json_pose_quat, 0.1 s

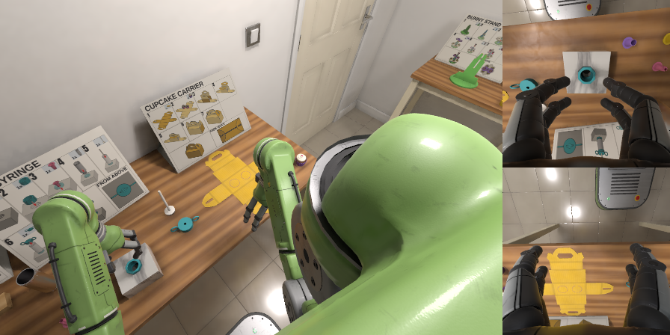R 319 -331 153, 0 0 -100, 0 100 0, 126, tips 18 -74 147, 18 74 147, -18 74 147, -18 -74 147. L 485 71 151, 0 0 -100, 12 99 0, 48, tips 19 32 146, 18 -32 146, -18 -32 146, -18 32 146. Base. Camera 88 -52 820, 46 -42 -79, -67 -74 0
{"right": {"position": [0.319, -0.331, 0.153], "rotation": [0.001, 0.000, -1.000, -0.001], "gripper": 0.126, "thumb": [0.018, -0.074, 0.147], "index": [0.018, 0.074, 0.147], "middle": [-0.018, 0.074, 0.147], "ring": [-0.018, -0.074, 0.147]}, "left": {"position": [0.485, 0.071, 0.151], "rotation": [0.001, -0.062, -0.998, 0.000], "gripper": 0.048, "thumb": [0.019, 0.032, 0.146], "index": [0.018, -0.032, 0.146], "middle": [-0.018, -0.032, 0.146], "ring": [-0.018, 0.032, 0.146]}, "base": [0.000, 0.000, 0.000]}

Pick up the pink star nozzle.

{"right": {"position": [0.319, -0.331, 0.152]}, "left": {"position": [0.485, 0.078, 0.149], "rotation": [0.001, -0.036, -0.999, 0.000], "gripper": 0.046, "thumb": [0.019, 0.031, 0.146], "index": [0.018, -0.030, 0.146], "middle": [-0.018, -0.030, 0.146], "ring": [-0.018, 0.030, 0.146]}}
